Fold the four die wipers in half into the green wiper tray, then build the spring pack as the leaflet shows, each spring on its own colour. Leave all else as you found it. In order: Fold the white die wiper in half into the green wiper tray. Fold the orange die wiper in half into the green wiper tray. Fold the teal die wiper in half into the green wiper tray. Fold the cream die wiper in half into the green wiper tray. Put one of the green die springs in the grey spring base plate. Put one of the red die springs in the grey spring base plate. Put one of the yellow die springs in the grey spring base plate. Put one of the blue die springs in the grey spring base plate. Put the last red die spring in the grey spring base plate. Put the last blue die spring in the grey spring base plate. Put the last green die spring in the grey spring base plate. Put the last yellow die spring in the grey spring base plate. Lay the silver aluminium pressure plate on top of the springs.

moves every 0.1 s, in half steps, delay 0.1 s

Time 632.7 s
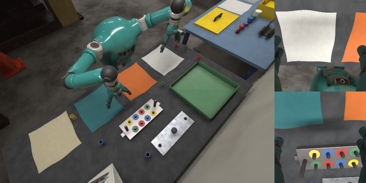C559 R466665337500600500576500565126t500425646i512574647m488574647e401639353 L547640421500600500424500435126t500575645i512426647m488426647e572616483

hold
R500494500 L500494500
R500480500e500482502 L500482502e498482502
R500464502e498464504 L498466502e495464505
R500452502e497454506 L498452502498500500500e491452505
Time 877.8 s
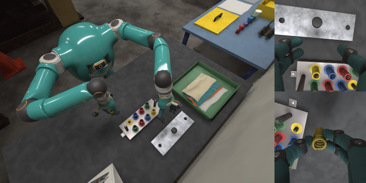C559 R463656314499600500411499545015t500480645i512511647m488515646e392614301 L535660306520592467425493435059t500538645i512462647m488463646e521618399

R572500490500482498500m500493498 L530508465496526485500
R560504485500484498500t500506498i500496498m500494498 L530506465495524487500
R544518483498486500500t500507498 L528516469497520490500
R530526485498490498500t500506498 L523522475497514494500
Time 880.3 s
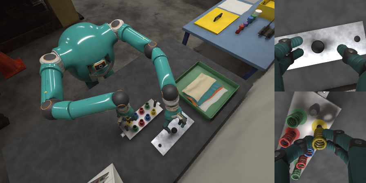C559 R479672310500600500405500530015t500480645i512511646m488515646e405623304 L543673296522589460412500453059t500538645i512462647m488463646e516626393

R504504498 L506516501
R504506498 L506526501
R502508498 L502530500
R500514498 L500532500
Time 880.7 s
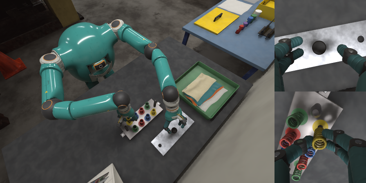C559 R479674309500600500405500530015t500480645i512511646m488515646e405624304 L544678297522589460412500453059t500538645i512462647m488463646e516629393

R500518500 L502530500
R502518500 L502528500
R502518500 L502524502
R500516500 L500518500
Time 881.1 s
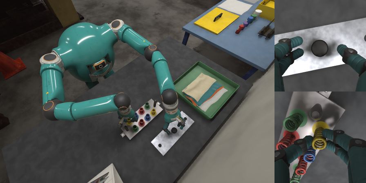C559 R480678309500600501405500530015t500480645i512511646m488515646e405626304 L544685297522589460412500453059t500538645i512462647m488463646e516632393

R500512500 L500512500
hold
L500502500
hold
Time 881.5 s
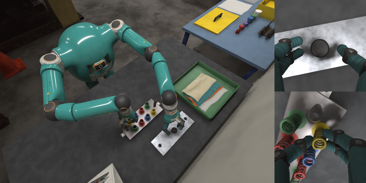C559 R480679309500600500405500530015t500480645i512511646m488515646e405627304 L544686297522589460412500453059t500538645i512462647m488463646e516633393

hold
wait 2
R500498500
hold
hold
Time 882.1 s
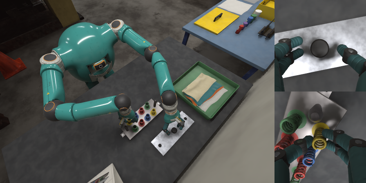C559 R479679309500600500405500530015t500480645i512511646m488515646e405627304 L544686297522589460412500453059t500538645i512462647m488463646e516633393

R500498498
hold
Rt500503499i500498499m500496498 Lt500496500i500504500m500504500
Rt500501500i500499500m500498500 Lt500495500i500505500m500505500
